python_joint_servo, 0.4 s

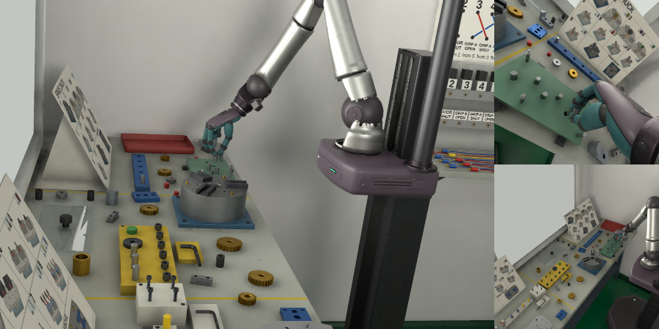R joints 47 27 1 122 85 25 -124, 409 -227 70, 0 0 -100, 100 0 0, 4, tips 16 37 124, 23 55 125, 6 57 125, -10 42 56, -22 42 51. Torso joints 705. Base. Camera 830 1627 631, -26 -92 -30, -97 23 11
arm.servo_j([0.818, 0.479, 0.021, 2.137, 1.475, 0.437, -2.156])
arm.gripper.move(0.004)
arm.move_thumb(0.016, 0.037, 0.124)
arm.move_index(0.023, 0.055, 0.125)
arm.move_middle(0.006, 0.057, 0.125)
arm.move_ring(-0.010, 0.042, 0.056)
arm.move_little(-0.022, 0.042, 0.051)
torso.move(0.705)
base.move(0.000, 0.000, 0.000)

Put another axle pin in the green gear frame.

arm.servo_j([0.815, 0.509, 0.039, 2.140, 1.564, 0.402, -2.252])
arm.gripper.move(0.000)
arm.move_thumb(0.016, 0.044, 0.121)
arm.move_index(0.023, 0.052, 0.123)
arm.move_middle(0.006, 0.053, 0.123)
arm.move_ring(-0.011, 0.043, 0.056)
arm.move_little(-0.021, 0.042, 0.051)
